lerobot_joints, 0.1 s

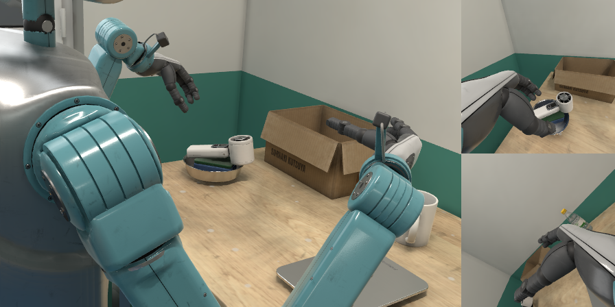R joints 32 14 8 121 67 -62 71, 546 -151 296, 17 98 12, 98 -16 -10, 96, tips 15 -12 123, 21 106 124, 4 106 125. L joints 36 28 14 134 24 -109 60, 515 349 206, 45 -37 -82, -70 -71 -6, 62, tips 15 -8 124, 21 -85 125, 4 -85 125. Torso joints 230. Camera -96 -730 542, 53 78 -34, 84 -54 7
{"right_j1.pos": 31.6, "right_j2.pos": 13.6, "right_j3.pos": 8.2, "right_j4.pos": 121.3, "right_j5.pos": 67.0, "right_j6.pos": -61.8, "right_j7.pos": 70.9, "right_grip.pos": 100, "right_thumb_x.pos": 15.0, "right_thumb_y.pos": -11.9, "right_thumb_z.pos": 123.1, "right_index_x.pos": 21.2, "right_index_y.pos": 105.6, "right_index_z.pos": 124.3, "right_middle_x.pos": 4.0, "right_middle_y.pos": 106.1, "right_middle_z.pos": 125.3, "left_j1.pos": 36.1, "left_j2.pos": 27.5, "left_j3.pos": 14.2, "left_j4.pos": 133.6, "left_j5.pos": 24.3, "left_j6.pos": -108.6, "left_j7.pos": 60.1, "left_grip.pos": 64, "left_thumb_x.pos": 14.8, "left_thumb_y.pos": -8.2, "left_thumb_z.pos": 124.5, "left_index_x.pos": 21.2, "left_index_y.pos": -84.8, "left_index_z.pos": 125.4, "left_middle_x.pos": 3.7, "left_middle_y.pos": -85.2, "left_middle_z.pos": 125.4, "t1.pos": 229.9}

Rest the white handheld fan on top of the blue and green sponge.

{"right_j1.pos": 31.7, "right_j2.pos": 13.6, "right_j3.pos": 8.2, "right_j4.pos": 121.3, "right_j5.pos": 66.9, "right_j6.pos": -61.8, "right_j7.pos": 70.9, "right_grip.pos": 100, "right_thumb_x.pos": 15.0, "right_thumb_y.pos": -11.9, "right_thumb_z.pos": 123.1, "right_index_x.pos": 21.2, "right_index_y.pos": 105.6, "right_index_z.pos": 124.3, "right_middle_x.pos": 4.0, "right_middle_y.pos": 106.1, "right_middle_z.pos": 125.3, "left_j1.pos": 36.2, "left_j2.pos": 29.9, "left_j3.pos": 13.7, "left_j4.pos": 135.3, "left_j5.pos": 27.0, "left_j6.pos": -110.2, "left_j7.pos": 63.0, "left_grip.pos": 65, "left_thumb_x.pos": 14.9, "left_thumb_y.pos": -7.5, "left_thumb_z.pos": 124.5, "left_index_x.pos": 21.2, "left_index_y.pos": -85.0, "left_index_z.pos": 125.4, "left_middle_x.pos": 3.7, "left_middle_y.pos": -85.3, "left_middle_z.pos": 125.5, "t1.pos": 229.6}
